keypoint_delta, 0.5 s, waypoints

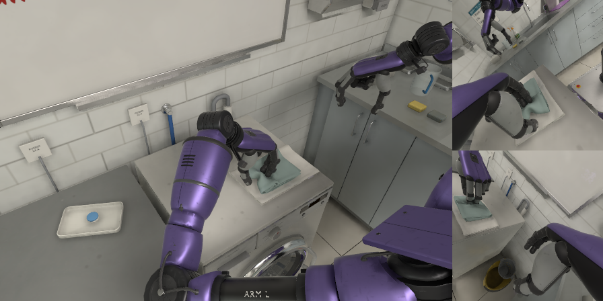R 551 713 1081, 0 100 0, -86 0 51, 105, tips 26 16 218, 42 148 220, 11 147 220, -17 70 116, -37 68 104. L 121 849 802, 3 100 2, -81 4 -58, 57, tips 26 -44 217, 41 -127 219, 11 -127 219, -17 -70 115, -37 -68 104. Camera 898, 1 67 74, 100 -1 0

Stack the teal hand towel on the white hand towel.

R500500500496500502504500497t500500500i500500500m500500500r500500500l500500500 L495458498476500483522499515t501518500i500490500m500489500r500500500l500499500
